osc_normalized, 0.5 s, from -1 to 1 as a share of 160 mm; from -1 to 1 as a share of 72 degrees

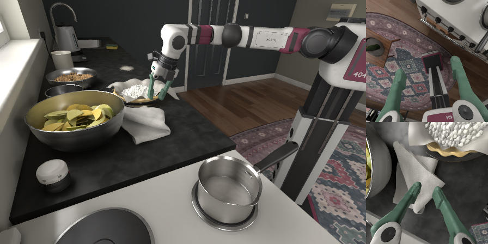R 291 -724 101, 7 -31 -95, -74 62 -26, 28. L 527 -21 306, 0 0 -100, 0 -100 0, 100. Camera 906 -442 398, -82 -23 -52, -30 95 5

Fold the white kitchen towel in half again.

[-0.065, 0.149, -0.036, 0.089, 0.126, 0.201, 0.45, 0.000, 0.000, 0.000, 0.000, 0.000, 0.000, -1.00]
